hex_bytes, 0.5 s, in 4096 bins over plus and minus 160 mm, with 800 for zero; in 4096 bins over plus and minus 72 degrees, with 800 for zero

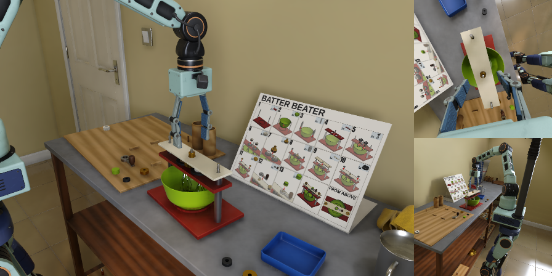R -41 339 811, 0 100 0, -79 0 -61, 78. Base. Camera 559, 0 39 92, 100 0 0

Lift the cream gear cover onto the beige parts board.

8017F392C8008008006F9800800800
